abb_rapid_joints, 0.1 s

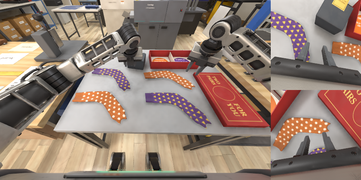R joints 62 50 -47 97 64 -105 66, 503 -304 114, 19 -5 -98, -53 -85 -5, 39. L joints 70 12 -64 87 39 -98 65, 560 30 117, 50 5 -86, 8 -100 -1, 38. Torso joints 367. Base. Head 0 50. Camera 117 0 415, 64 0 -77, 0 -100 0
T_ROB_R: MoveAbsJ [61.9,49.7,-47.0,96.7,64.1,-104.7,66.2], vmax, fine, tool0;
T_ROB_R: g_MoveTo 38.6;
T_ROB_L: MoveAbsJ [70.4,11.9,-64.4,87.0,39.3,-97.9,64.5], vmax, fine, tool0;
T_ROB_L: g_MoveTo 38.2;
Set_torso [366.9];
Set_base [0.0,0.0,0.0];
Set_head [0.0,50.0];

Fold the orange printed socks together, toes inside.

T_ROB_R: MoveAbsJ [60.6,48.2,-46.9,89.8,64.7,-105.1,69.1], vmax, fine, tool0;
T_ROB_R: g_MoveTo 32.6;
T_ROB_L: MoveAbsJ [70.5,1.3,-66.6,73.0,35.5,-92.8,65.4], vmax, fine, tool0;
T_ROB_L: g_MoveTo 32.2;
Set_base [0.1,-0.1,0.0];
Set_head [0.1,49.8];
